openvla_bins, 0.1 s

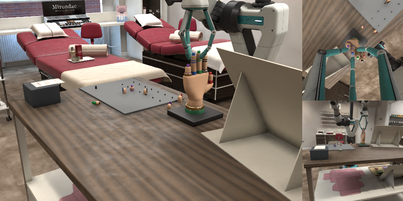R 139 -149 1044, 2 95 31, 70 -24 67, 34, tips 0 -23 199, 20 12 199, -20 12 200. Base. Camera 1285, -2 -94 -33

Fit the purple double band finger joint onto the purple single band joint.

128 121 126 128 128 128 49 128 128 128 128 128 128 128 128 128 128 128 128
